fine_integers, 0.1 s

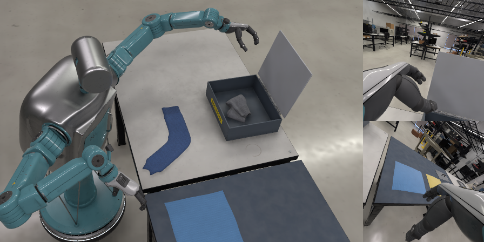R 466 -285 154, 0 0 -100, 100 -1 0, 93, tips 15 -7 124, 22 101 125, 4 101 125. L 631 605 256, 74 -31 -60, -42 -90 -6, 59, tips 15 -9 125, 21 -83 126, 4 -84 125. Base. Camera 835 -911 1379, -21 63 -75, 92 38 6
46625,-28464,15384,22339,22037,-31,9315,1494,-725,12436,2152,10074,12511,396,10107,12527,63103,60546,25601,26128,-6255,13334,5934,1530,-906,12483,2095,-8280,12550,443,-8400,12546,0,0,0

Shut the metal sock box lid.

46627,-28468,15383,22339,22037,-31,9318,1498,-725,12438,2148,10070,12513,400,10047,12525,63509,61012,25961,25978,-5991,13664,5779,1531,-1236,12478,2095,-8059,12550,443,-8211,12546,-5,3,0
